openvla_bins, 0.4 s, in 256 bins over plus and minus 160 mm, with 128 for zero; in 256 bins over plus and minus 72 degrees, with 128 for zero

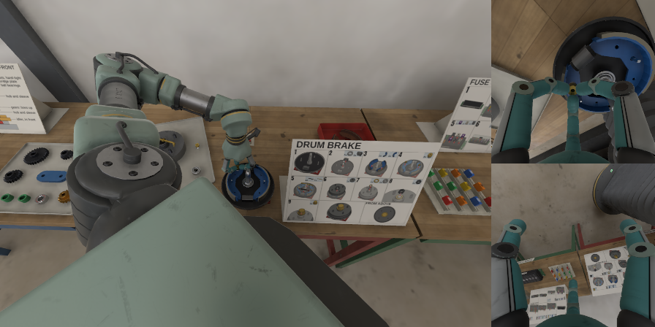R 523 249 92, 0 59 81, -67 -60 44, 142, tips 0 -82 147, 71 41 147, -71 41 147. L -28 14 707, 0 59 81, 96 24 -17, 12, tips 0 13 133, 13 -7 133, -12 -7 132. Base. Head 48 54. Camera 681, 0 -59 -81

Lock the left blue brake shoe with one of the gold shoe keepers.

128 128 128 128 128 128 255 128 128 128 128 128 128 128 128 128 128 130 132 128 128 128 0 128 128 128 128 128 128 128 128 128 128 128 128 128 128
